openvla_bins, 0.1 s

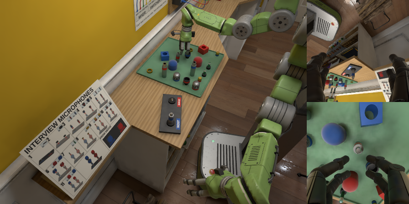R 194 -331 1404, -1 65 76, 0 -76 65, 34, tips 18 -25 146, 18 25 146, -18 25 146, -18 -24 146. L 190 275 773, -18 21 96, -94 26 -23, 126, tips 18 74 147, 18 -74 147, -18 -74 147, -18 74 147. Base. Camera 946, 0 -65 -76

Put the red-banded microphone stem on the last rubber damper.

128 129 129 128 127 128 69 128 128 128 128 128 128 128 128 128 128 128 128 128 128 128 128 128 128 255 128 128 128 128 128 128 128 128 128 128 128 128 128 128 128
